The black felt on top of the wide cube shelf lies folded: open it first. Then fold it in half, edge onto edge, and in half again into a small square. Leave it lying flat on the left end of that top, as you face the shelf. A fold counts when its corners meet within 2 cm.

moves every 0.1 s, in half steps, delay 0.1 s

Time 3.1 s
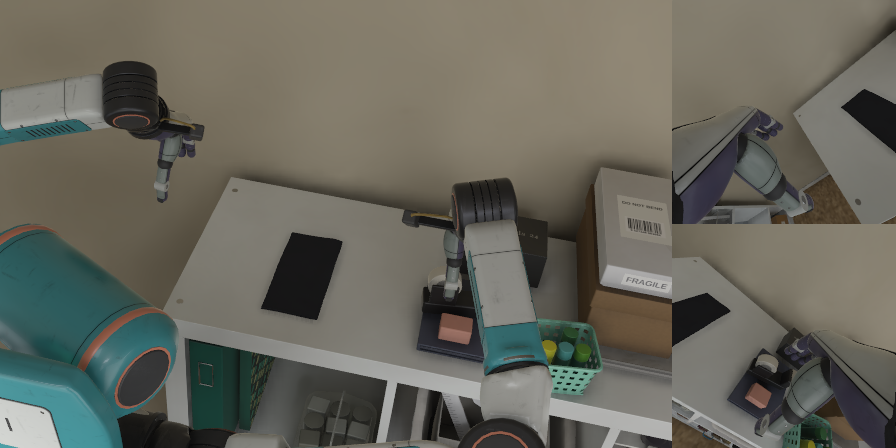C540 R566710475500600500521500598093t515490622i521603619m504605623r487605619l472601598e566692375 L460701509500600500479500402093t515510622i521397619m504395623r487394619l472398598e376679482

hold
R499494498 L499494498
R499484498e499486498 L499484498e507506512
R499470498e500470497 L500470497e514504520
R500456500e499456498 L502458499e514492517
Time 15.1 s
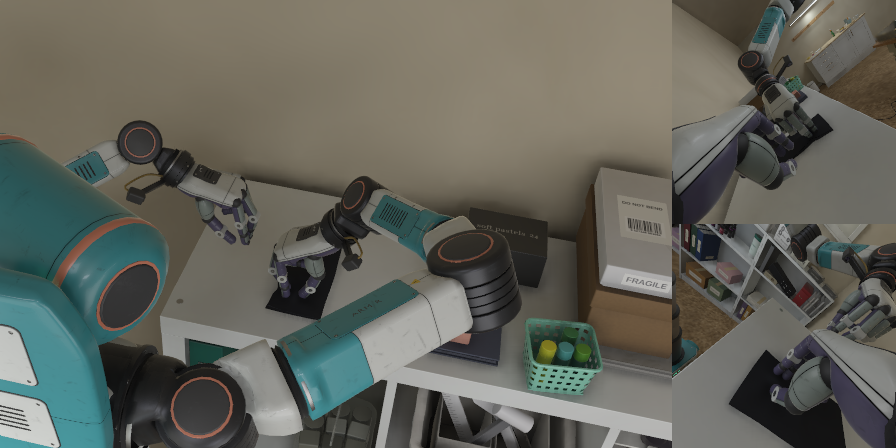C540 R508750499499600500402499520012t515533622i524558622m506561623r491531578l481532571e560673427 L484736514536593492409537520012t515466622i523439623m506439623r491469578l482468570e380724486

R506502498i500497499m500495500
R507500496t500504500i500497499m500494499
R510496497501500502500t500505500i500497499m500493499
R513490497502500506500t500505500m500493499
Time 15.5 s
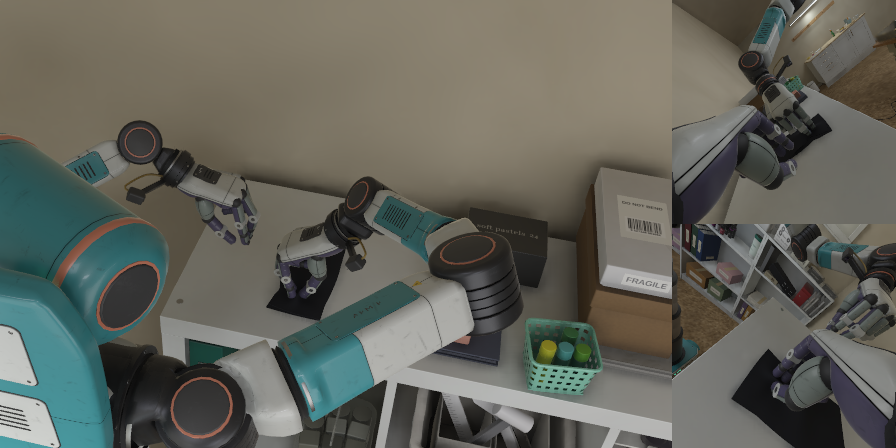C540 R510750498499600500402499520004t515536622i524554621m506557624r491531578l481532571e561673426 L484736514536593492409537520012t515466622i523439623m506439623r491469578l482468570e380724486

R516482497503500510500t500506500m500494500e509500482
R519476495502500512500t500507499i500498499m500494499e507496484
R519474495502500512500t500508499e509498480
R520476496503500513500t500506498i500498499m500496498e511504478
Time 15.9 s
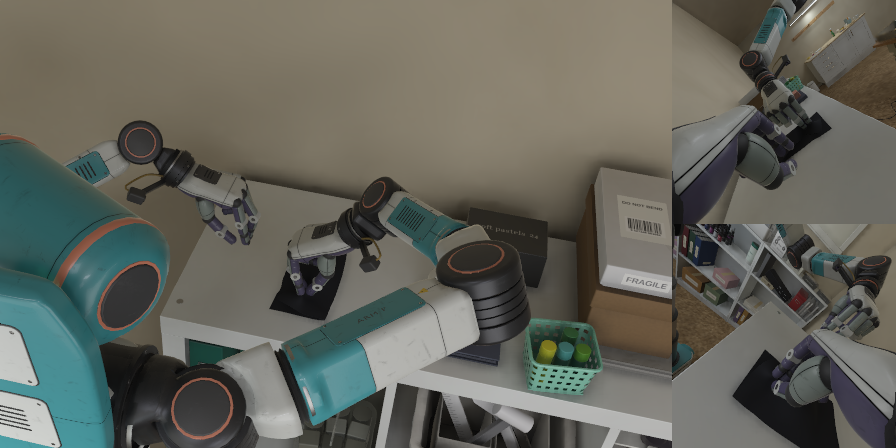C540 R513746498492600502402492520000t515538624i524552620m507552625r491531578l481532571e563673423 L484736514536593492409537520012t515466622i523439623m506439623r491469578l482468570e380724486

R522476495503502513500t500504498i500508502e512512480
R521476493502502512500i500509503e510510481
R516480494500500510500
R512484498501500507500
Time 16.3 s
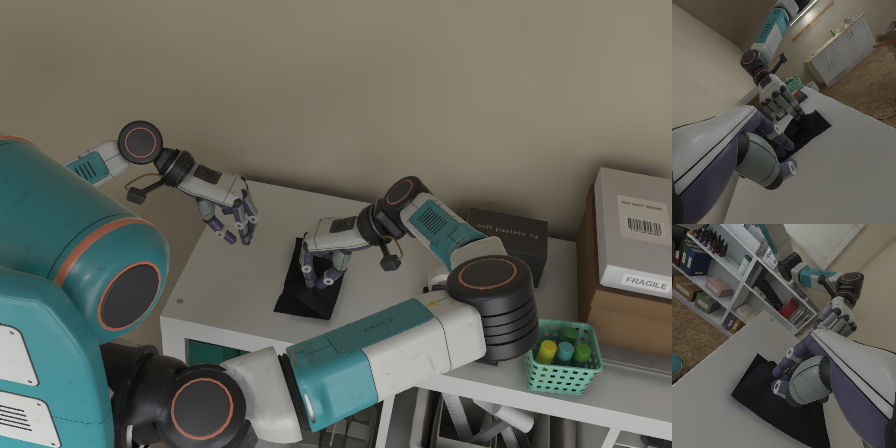C540 R517741497483598504404483521001t515538623i524557621m507553624r491531578l481532571e565675418 L484736514536593492409537520012t515466622i523439623m506439623r491469578l482468570e380724486

R507492499501500504500i500499500
Rt500504499i500495499
R499498498
Ri500495499
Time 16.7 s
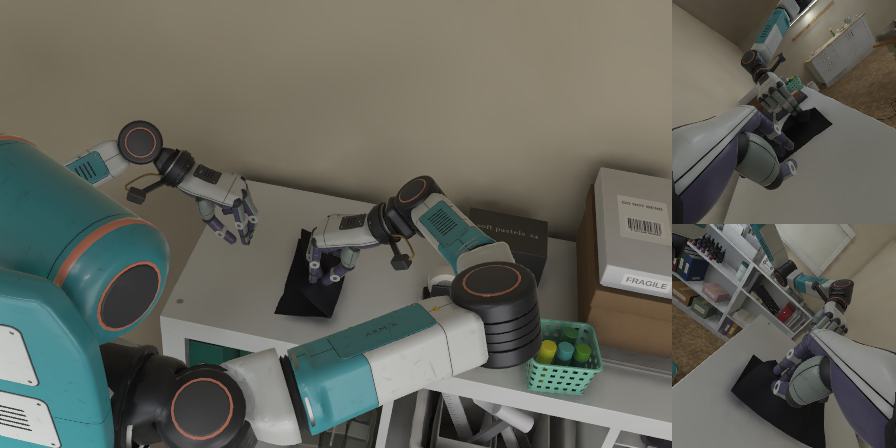C540 R519739496479598505404479520002t515538623i524558622m507552624r491531578l481532571e566675417 L484736514536593492409537520012t515466622i523439623m506439623r491469578l482468570e380724486

Ri500495499
Ri500495499
Ri500495498
Rt500508497i499498499m499494497
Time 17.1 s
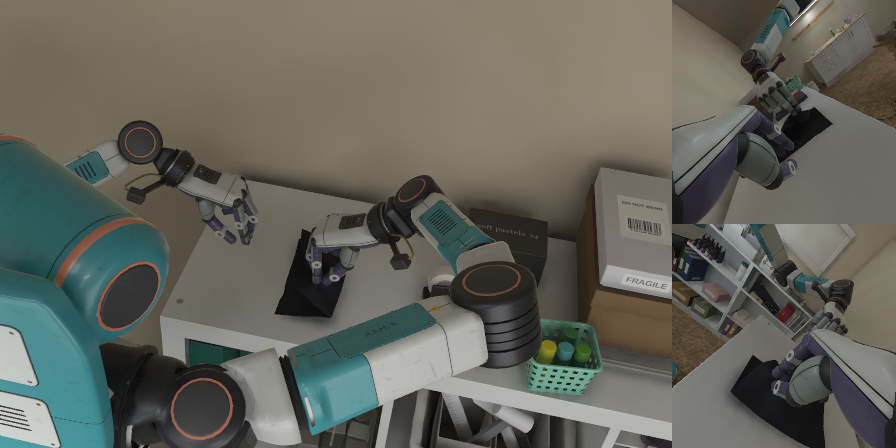C540 R519739496480598505404479520000t515538623i524552620m507552624r491531578l481532571e566675417 L484736514536593492409537520012t515466622i523439623m506439623r491469578l482468570e380724486

Rt501515495i498497499m498491496r500499496l501500497 L502500499
Rt502520492i498496499m498488495l502499496 L513504494
Ri499495498m498488494r500499496 L529508491500498500500
Ri499495498r500499496l502500496 L544514487
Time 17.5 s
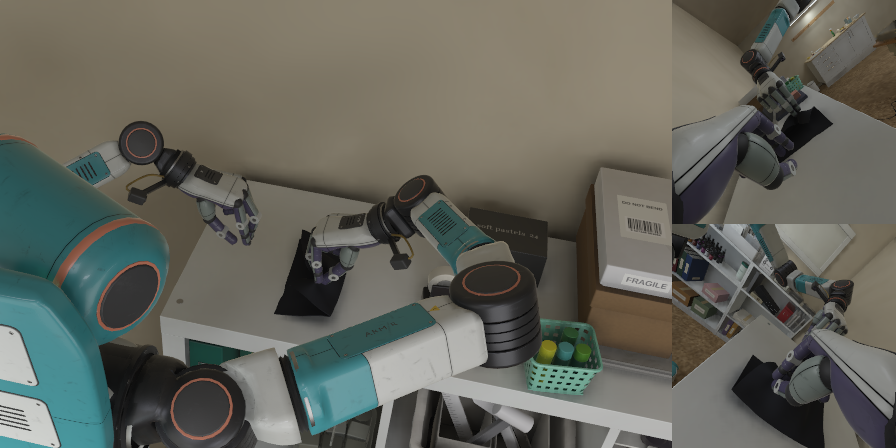C540 R519739496480598505404479520000t516540623i523549619m506552625r491531576l482532568e566675417 L485736514536593492409537520012t515466622i523439623m506439623r491469578l482468570e380725486

Rt501518492m499488494r500499496l502500496 L555518485500496500500
Rr500499496 L560520481
Rr500499496l501499496 L560520484502496499500
Rr500499496l500499496 L557522484
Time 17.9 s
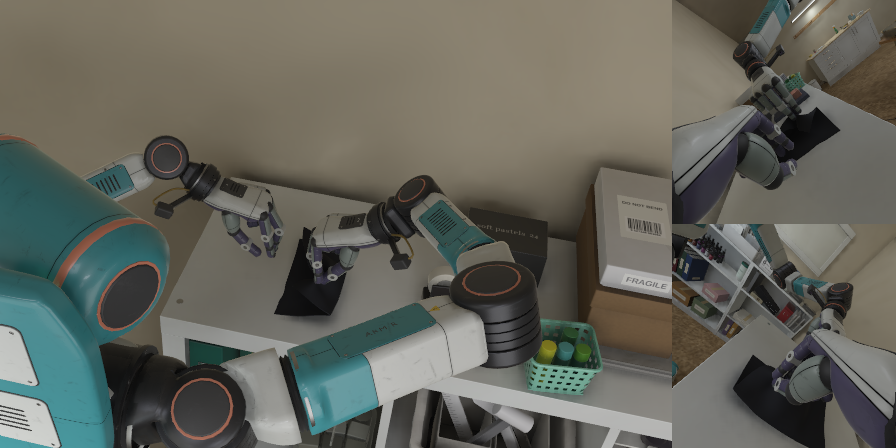C540 R519739496480598505404479520000t516542622i524550620m505551624r492529572l483531563e566675417 L496740511536593492409537518012t515466622i523439623m506439623r491469578l482468570e389726486

Rr500499496 L555524485
Rr500499496l500500497 L544524490502498499500
Rr500500496 L529524494
Rl501501498 L513518494
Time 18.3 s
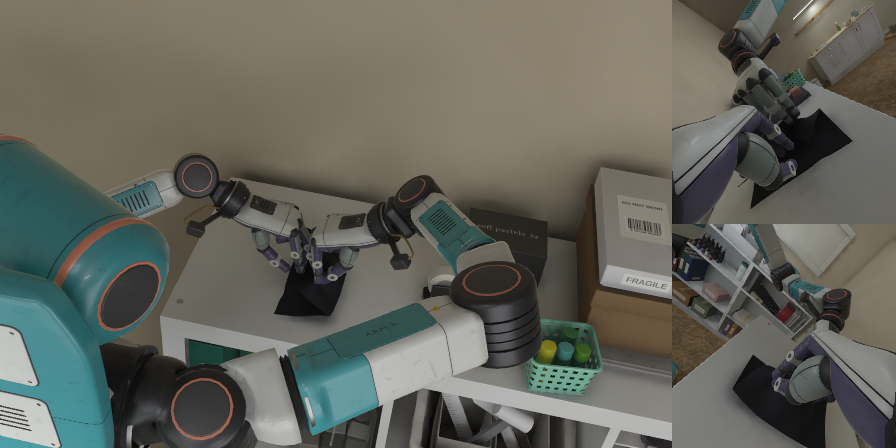C540 R519739496480598505404479520000t517542622i524550620m506551624r492528568l483530559e566675417 L508746508537593493409537517012t515466622i523439623m506439623r491469578l482468570e398728485

Rr500500497 L503512497
Rr500500497 L499510498500500500500
L500510500
Rr500501498 L500506500
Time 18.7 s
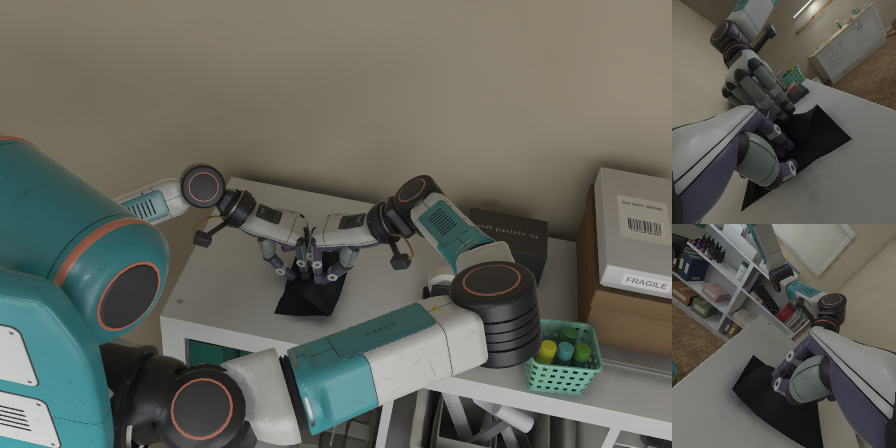C540 R519739496480598505404479520000t517542622i524550620m506551624r492528565l483531556e566675417 L510749508537593494409537516012t515466622i523439623m506439623r491469578l482468570e399730484

hold
Rl500500501
Lt500503501
Rt500516493i498495498 Lt499505501i500498500m500498500
R504498499t500507496i500502501m501498498r499500502l500500502 L502502499501500504500t499510501i500495500m500494500
R510496497t499489499i501516503m501515500r499501506l500500505 L504502499501500507500t500515501i500491500m500491500
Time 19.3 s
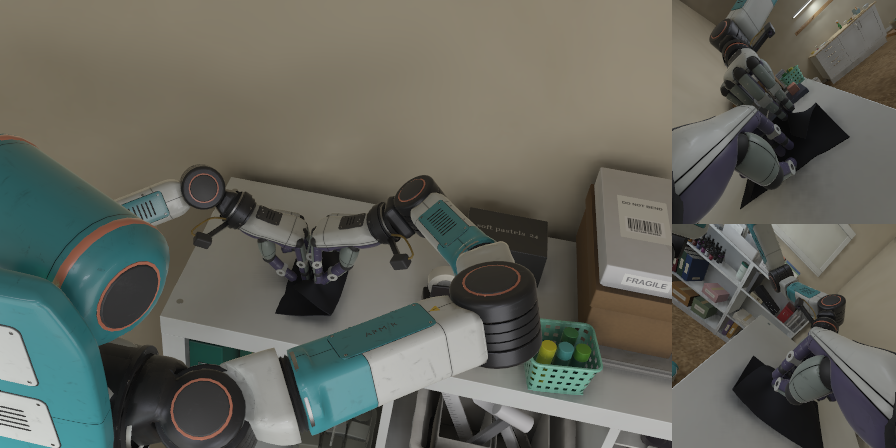C540 R519739496480598505404479520000t517542622i523550620m506551624r492529564l483531556e566675417 L510749508537593494409537516012t515465621i523438623m506438623r491469578l482468570e399730484

R513496497t498476500i501524504m500522500r499500509l499501512 L504500499501500507500t500520501i500489500m500489500
R513496497t497474500i500522502m500526499r500502510l500501508 L503502500501500507500t500524501i500489500m500489500e505482506
R512496498t499483500i499515500m500516498r500502507 L500502500501500507500t500527500i500489500m500489500
R512492498i499507499m500507499r500501503l500501502 L500504500501500507500t500529499i500489500m500489500
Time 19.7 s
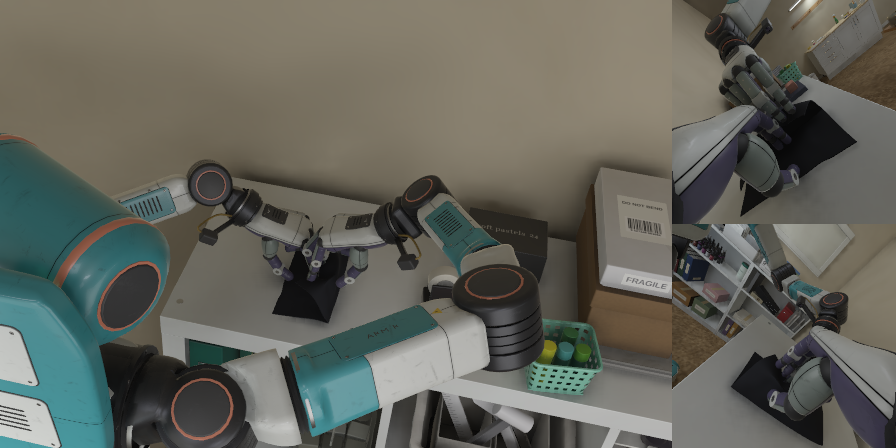C540 R522738496479598505404479520038t515521622i524574624m506575624r492530575l482531566e566675416 L511749508532595494407532517037t515478621i523426623m506425623r491469578l482468570e401727485

R516472497r500501502l500501505 L500506500501500507500t500530498i500488500m500489500
R519450497i500500499 L500508500501500507500t500530497i500488500m500489500
R522440498 L500510500501500507500t500529496i500489499m500489500
R526442500 L498512501501500507500t501528495i500490498m500489500
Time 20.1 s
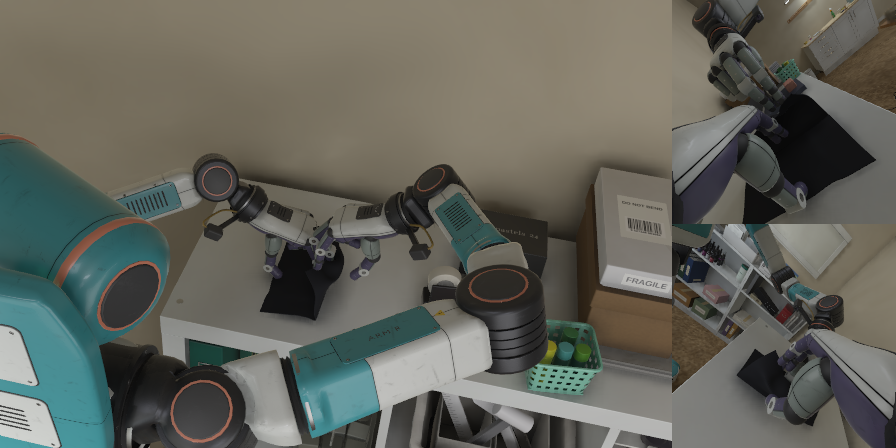C540 R525731495479598505404479520046t515517622i523578623m506578623r492532578l482532570e566674414 L512748507527596495405528517074t515500620i523411623m506412623r491469578l482468570e403724486

R537450501 L497514503499500506500t502527494i500490498m500488500
R547460500 L498514501499500506500t502521493i500490497m500488499
R552468501 L500512500501498504500t502511496m500492500
R554470502 L500508500500498503500t502501499m500496500
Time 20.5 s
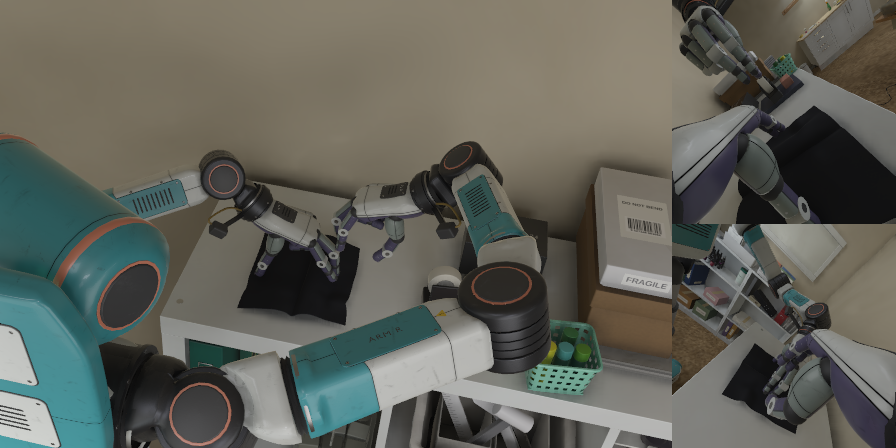C540 R534721495479598505404479520046t515517622i524577623m506578623r492532578l482532570e566671412 L512748507521598496404522517093t516530614i524399620m506397623r491469578l482468570e405721486

R545476501 L500504500500500503500t501494502
R533482502 L500504500500500503500t501489503
R517490502 L503504497501500504500t502486503
R506498501 L503502497501500504500t502487502
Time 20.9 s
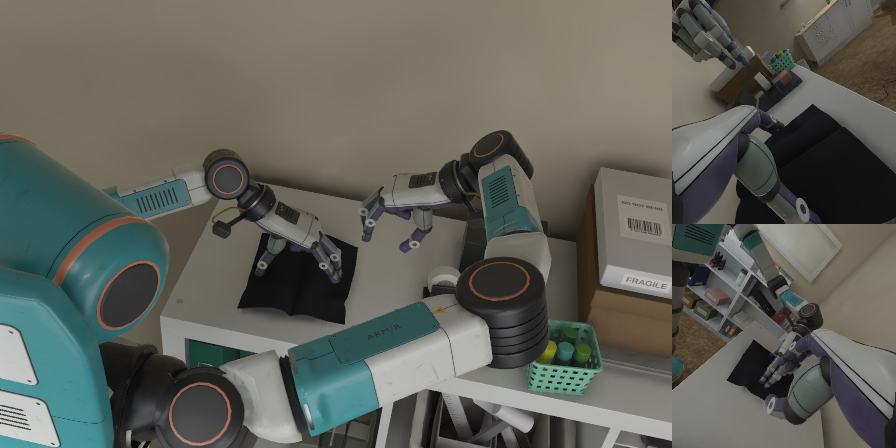C540 R543716495479598505404479520046t515517622i524577623m506578623r492532578l482532570e566671413 L512749508518598496403518517093t517525615i524397619m506395623r491469578l482468570e406720487

L504502499501500504500t501491501
L503502500501500504500
L502502499501500504500t499499501
L503500497501500504500t500501501
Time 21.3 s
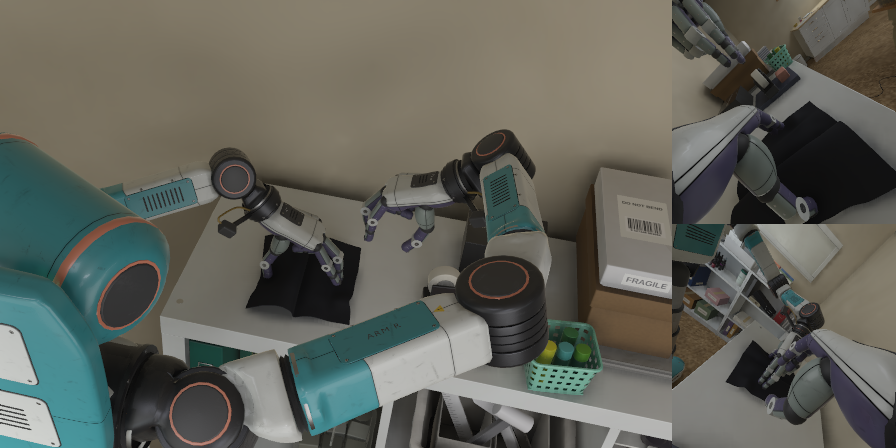C540 R544716495479598505404479520046t515517622i524577623m506578623r492532578l482532570e566670413 L512750508513599497402514517093t519515617i524397619m506395623r491469578l482468570e408719487

L504500499501500504500t500503501
L504502499501500504500t500504500
L502502499501500504500t499505500
R499498498 L502502499502500506500
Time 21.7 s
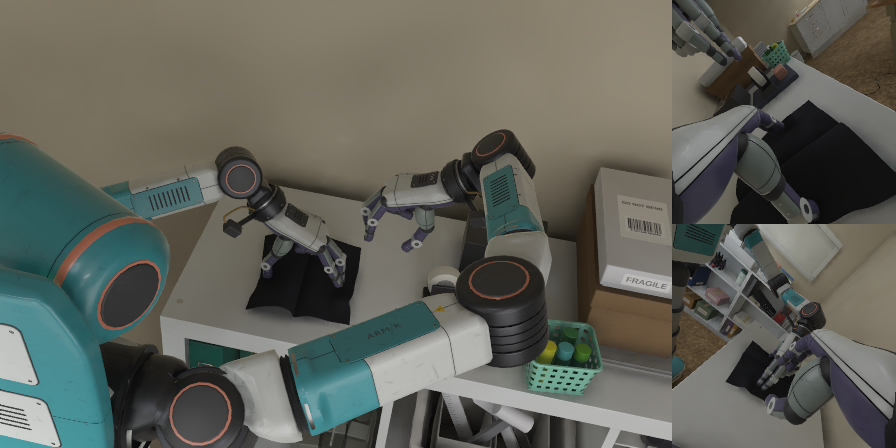C540 R544716495480598505404479520046t515517622i524577623m506578623r492532578l482532570e566670413 L513750507510600498402510517093t519518618i524397619m506395623r491469578l482468570e410717487

L502500499502500506500t501502500
L502500499499500506500
L503500500499500506500t498495502
L504502499502500506500t497491504
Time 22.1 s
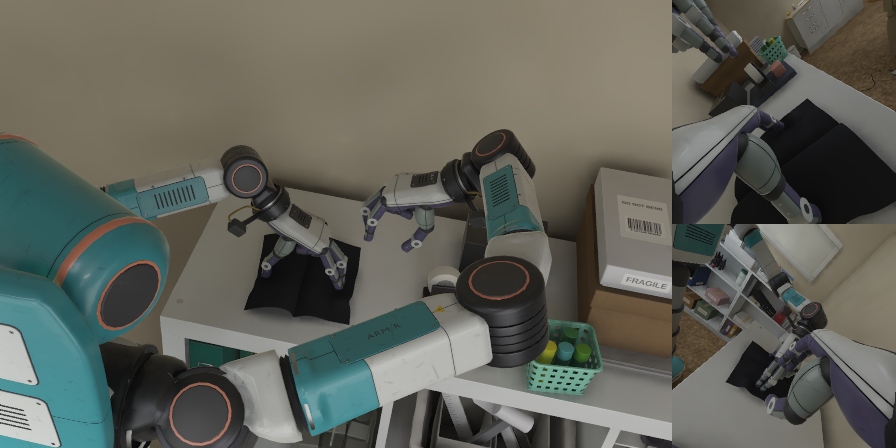C540 R543716495480598505404479520046t515517622i524577623m506578623r492532578l482532570e566670413 L513750507505600498402505517093t519521617i524397619m506395623r491469578l482468570e412715487

L502502499502500506500t496490504
L500502497501500504500t498493503
L502502499t498494502
hold
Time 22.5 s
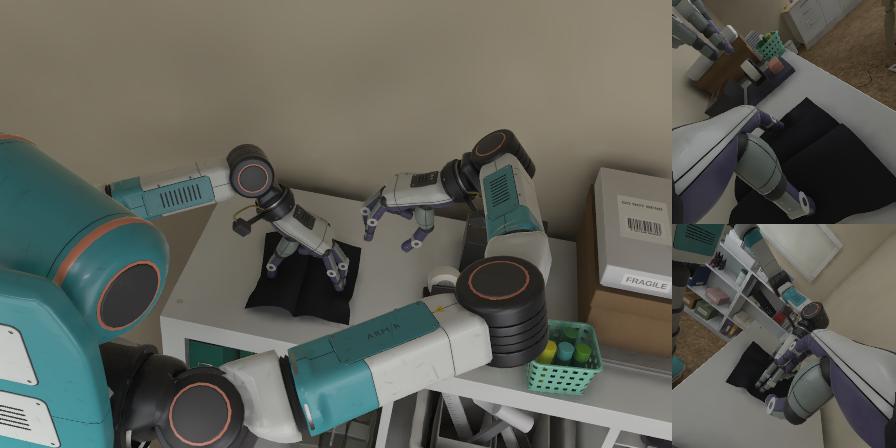C540 R543716495480598505404479520046t515517622i524577623m506578623r492532578l482532570e566670413 L514751507501600500402501517093t515513621i524397619m506395623r491469578l482468570e415714487

Lt499495501
L500502500500500500500t499495501
L499500498i500501501m500502500
L496488501t500494500i500505502m500505500
R499502498 L490474500t501491500i500508502m500509500
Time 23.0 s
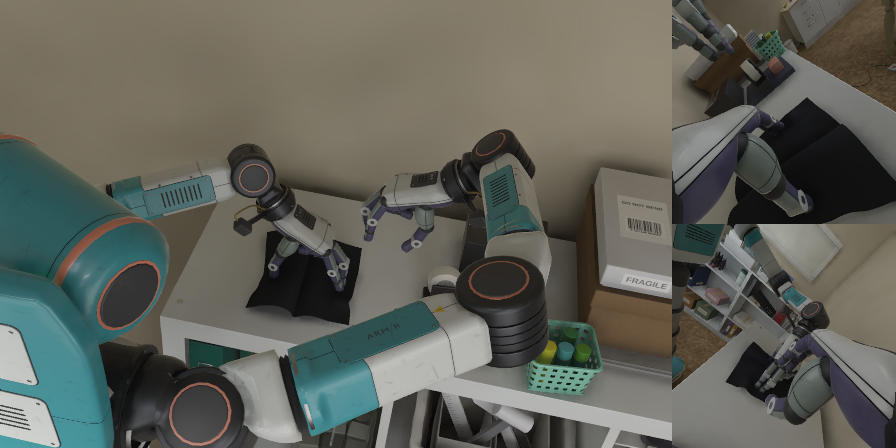C540 R544716495480598505404479520046t515517622i524577623m506578623r492532578l482532570e566670413 L514750507501600500402501517093t514509622i524397619m506396623r491469578l482468570e415714487

R489514499499500493500 L476462496501502502500t501490500i500509503m500510500
R479532499497500487500 L460464492501502504500t500492500m500505500
R469548500496498483500 L447478489499500506500t500479500i500510502m500512500r500501498l501500499
R462562498496498477500 L440492485501500507500t499500500i500499500m500501500r500500499l501500501
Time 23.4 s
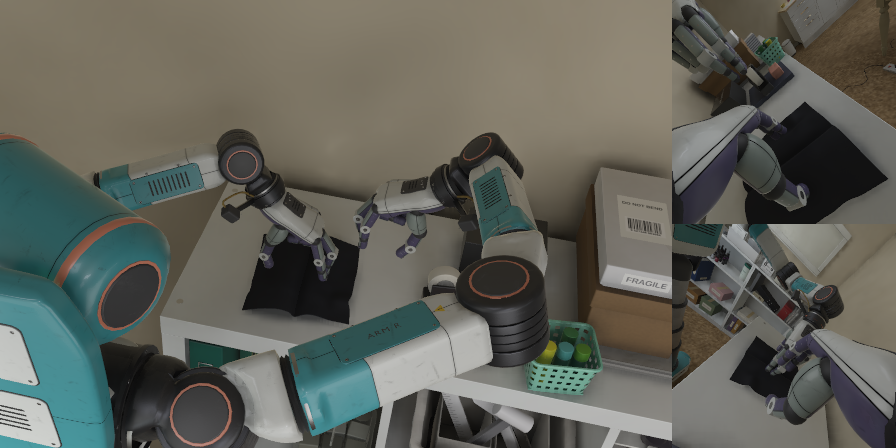C540 R541721495486599503403486520046t515517622i524577623m506578623r492532578l482532570e566670413 L507743506499600500402499518077t515498622i523407622m506405623r491469578l482468570e410711488

R457568499497498474500 L438502481501502507500t500501500i501500500m500502500
R457568499495498475500 L442506483501502507500t500501500i500503501m500503500l500500501e448502507
R462568501496498483500 L461516488499502506500t501481498i499513502m500513499r500501496l501500498e464500504
R464566504498500491500 L482526494t500500499i500501500m500501499r500501500l500500501e483510498
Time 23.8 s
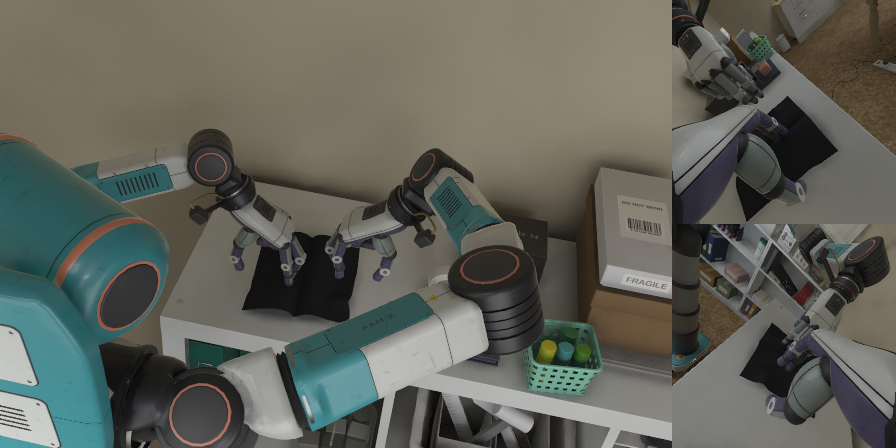C540 R532736495504600499402504519046t515517622i524577623m506578623r492532578l482532570e564669416 L495744503494600502402494519067t515493623i524411623m506411623r491468578l482468570e399712490

R474556503 L495520497m500496500r500500501l500500501
R480542501502500499500 Lr500500501
R487528500 L500506500t500505500
R494518499500500500500 L500514500
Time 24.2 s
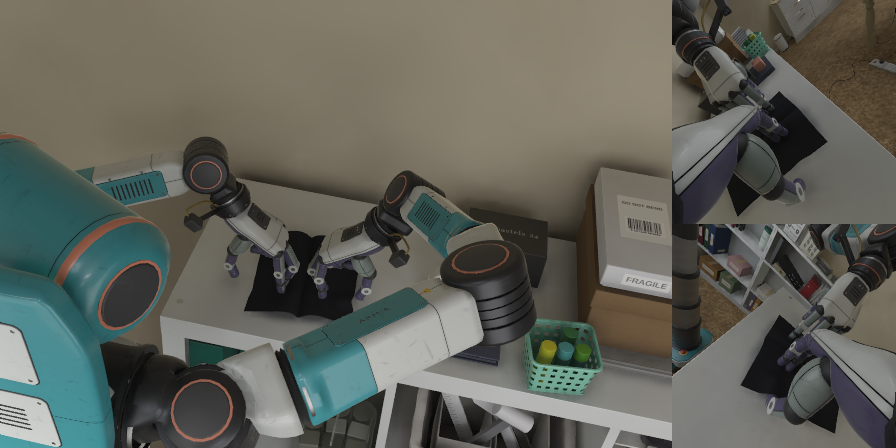C540 R527748496507600499402507519046t515517622i524577623m506578623r492532578l482532570e563671421 L493748503493600501402493519068t515494622i524410623m506410623r492469578l482468570e396713490

R500514500 L502518499
R503510500 L502514499
R506504498 L496510498m500499500
R513504497 L493508501
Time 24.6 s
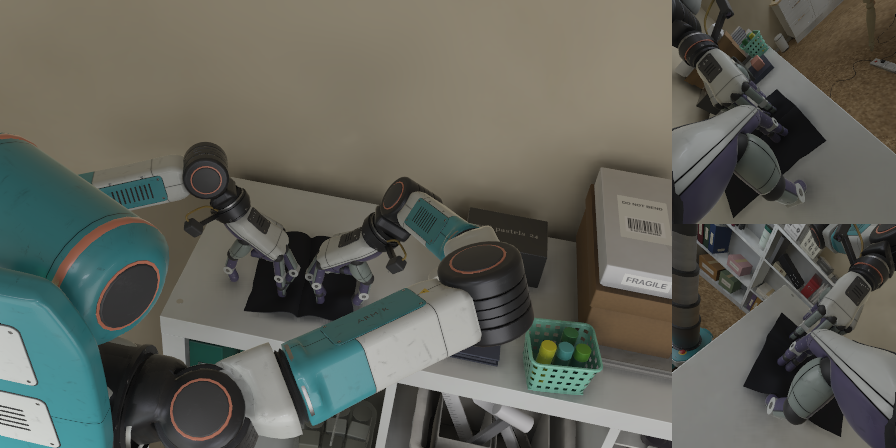C540 R527750496506600499402507519045t515517622i524577623m506578623r492532578l482532570e563672422 L493750503494600501402494519069t515495622i524410623m506411623r492469578l482468570e396715490

R519504497m500499500 L493508501m501499500
R520504496 L493508501i500501500
R522504495 L490508500
R522504495 L488508502
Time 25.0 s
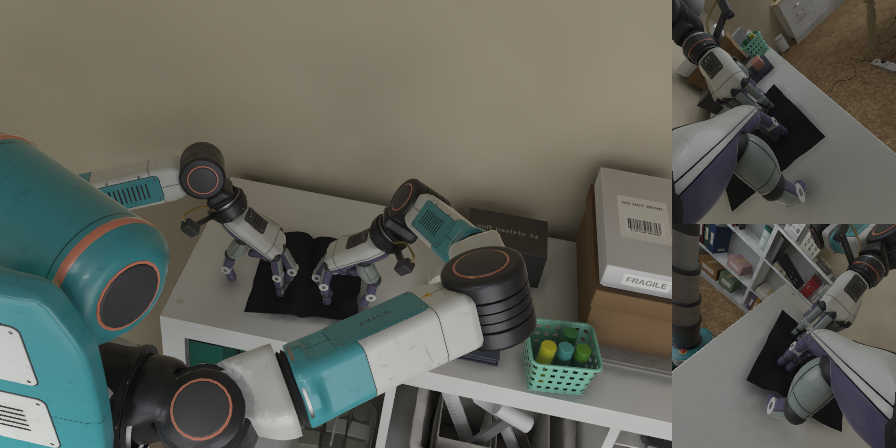C540 R530750496506600499402506519046t515517622i524577623m506579623r492532578l482532570e564673421 L492750503495600501402495519071t515495622i524409622m506408622r492469578l482468570e395715490

R522504495m500498500 L488508502m500503501
R520502496m500496500 L488504502i499502500m500505501
R515490496m500493499 L488490502i499503501m500507501
R507476499m500492499 L484472503m500509501
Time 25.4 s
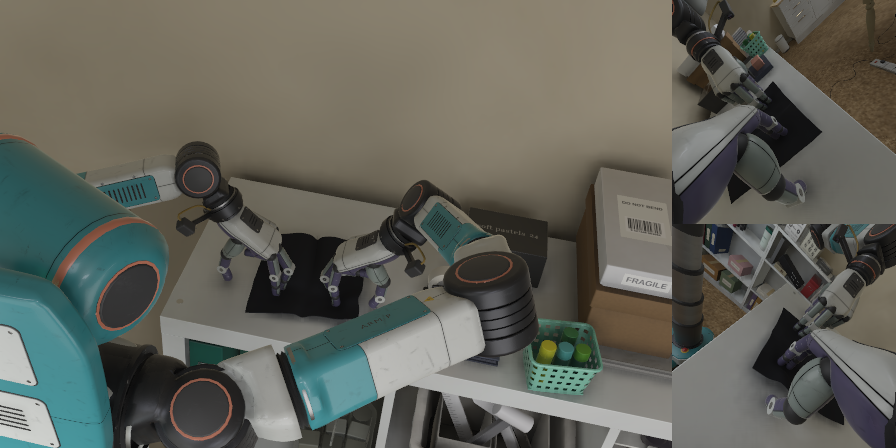C540 R534750495506600499402506519047t515517622i524577623m506581623r492532578l482532570e564674419 L491750503495600501402494519072t515495622i524410622m506405623r492469578l482468570e393715490

R496464514501500502500m500497500 L477452506i501500500m500505500
R489464530501500504500m500501500 L465442511i501499500m500500499
R487476544501500507500 L454444520m500498500
R487490553502500509500m500502500 L447452523
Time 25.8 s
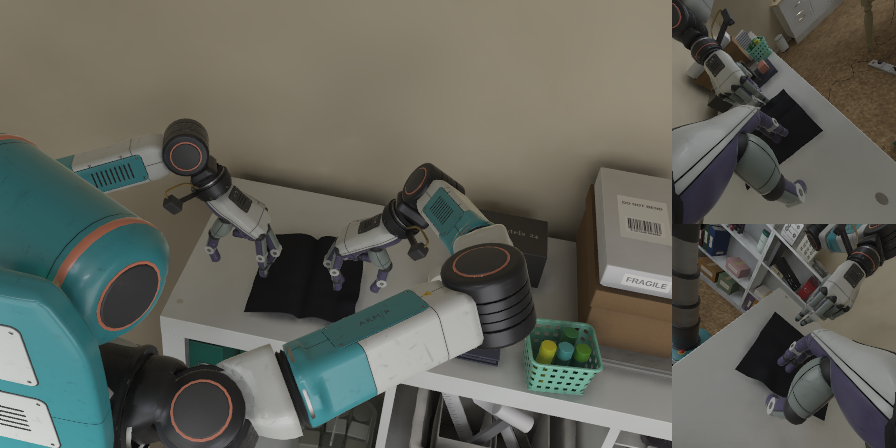C540 R533743499504600499402504519044t515517622i524577623m506576623r492532578l482532570e563672421 L484740505494600501402493519068t515495622i524411623m506412623r492469578l482468570e390711491

R487498547502500509500 L444454526
R490498535e480498535 L447456523
R496498517500500503500e485492520 L456462519
R498496504501500502500 L467470514
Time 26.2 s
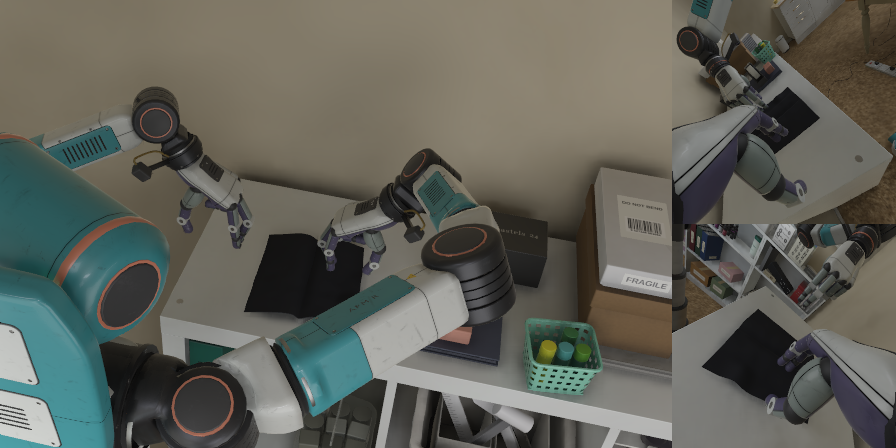C540 R531742508499600500402499519045t515517622i524577623m506577623r492532578l482532570e559673430 L473730511494600501402493519069t515495622i524410623m506410623r492469578l482468570e382707491

L484484508
R502500499
hold
L499500498
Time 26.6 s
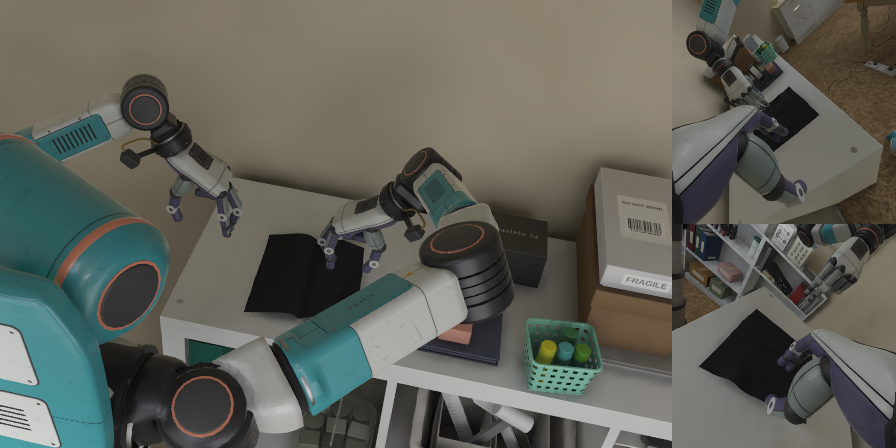C540 R531742509498600500402498519045t515517622i524577623m506577623r492532578l482532570e558672431 L470727512493600501402493519069t515495622i524410623m506410623r492469578l482468570e379705491

R499500498 L499500498500498500500
R499506496507500499500 L495498497500492500500
R499512493514498498500 L489498496500484500500
R500516490520496499500 L483498496502474499500e468494496
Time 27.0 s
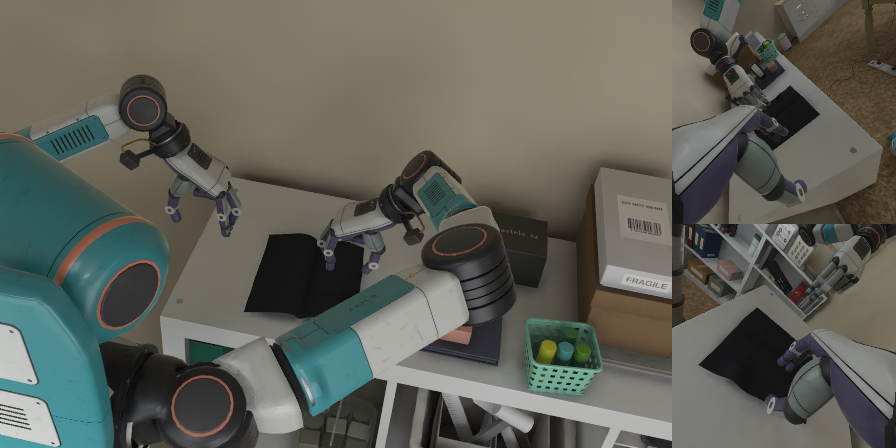C540 R530743508499600504402498519045t515517622i524577623m506577623r492532578l482532570e559672430 L469727512493600501401493515069t515495622i524410623m506410623r492469578l482468570e378705491

R500520487524496498500 L479498497502468499500
R498520488523496499500 L476498496502466499500
R498514491517498499500 L478498495502464499500
R499512496510500500500 L478498495502464499500
